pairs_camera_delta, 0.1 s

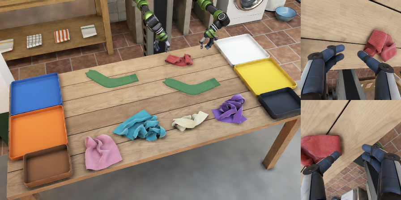R 88 -381 2107, 5 69 72, -91 -27 32, 50, tips 0 -34 145, 12 33 147, -12 33 147. L 405 -399 2097, -22 72 65, -89 12 -44, 29, tips 0 24 146, 12 -22 147, -12 -23 147. Base. Camera 1393, 0 -67 -74

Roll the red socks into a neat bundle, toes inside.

R: position x=+16 y=+6 z=-3 rotation rx=-0.7 ry=+0.6 rz=-1.2 grip=+1 index index_x=+0 index_y=+1 index_z=+0 middle middle_x=+0 middle_y=+0 middle_z=+0 | L: position x=+0 y=+0 z=+0 grip=+1 thumb thumb_x=+0 thumb_y=+0 thumb_z=+0 index index_x=+0 index_y=-1 index_z=+0 middle middle_x=+0 middle_y=+0 middle_z=+0 | base forward=+0 left=+0 turn_left=+0.0
